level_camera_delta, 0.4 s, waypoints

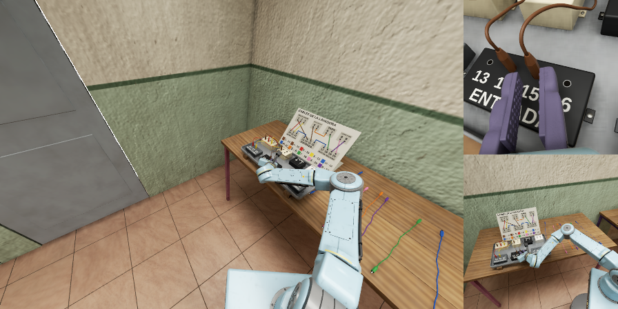R 262 641 692, 47 31 83, 87 0 -49, 16. Base. Camera 736, 0 65 76, 100 0 0

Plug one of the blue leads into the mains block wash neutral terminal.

R487479480500500500500 B500500500
